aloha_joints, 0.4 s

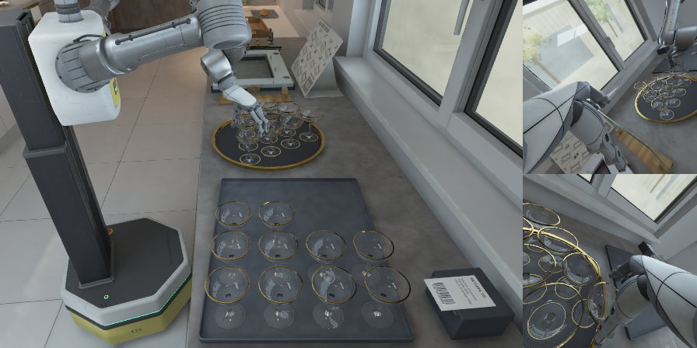R joints 103 54 -105 119 -111 88 -43, 529 -207 131, 2 -2 -100, 64 -77 3, 104, tips 9 -10 133, 25 111 135, 7 112 135, -11 113 131. L joints 11 95 19 127 110 -54 3, 517 348 384, 23 -21 -95, -71 63 -31, 104, tips 9 10 133, 25 -112 135, 6 -113 135, -11 -113 131. Torso joints 681. Base. Camera 227 -1237 704, 26 77 -58, 95 -32 0
[0.184, 1.661, 0.338, 2.217, 1.922, -0.950, 0.058, 1.00, 0.009, 0.010, 0.133, 0.025, -0.112, 0.135, 0.006, -0.113, 0.135, -0.011, -0.113, 0.131, 1.790, 0.942, -1.840, 2.069, -1.933, 1.539, -0.748, 1.00, 0.009, -0.010, 0.133, 0.025, 0.111, 0.135, 0.007, 0.112, 0.135, -0.011, 0.113, 0.131, 0.681, 0.000, 0.000, 0.000]

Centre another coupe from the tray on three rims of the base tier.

[0.185, 1.661, 0.337, 2.216, 1.922, -0.950, 0.058, 1.00, 0.009, 0.010, 0.133, 0.025, -0.112, 0.135, 0.007, -0.113, 0.135, -0.011, -0.113, 0.131, 1.825, 0.977, -1.814, 2.066, -1.877, 1.543, -0.803, 1.00, 0.009, -0.010, 0.133, 0.025, 0.112, 0.135, 0.007, 0.112, 0.135, -0.011, 0.113, 0.131, 0.681, 0.000, 0.000, 0.000]
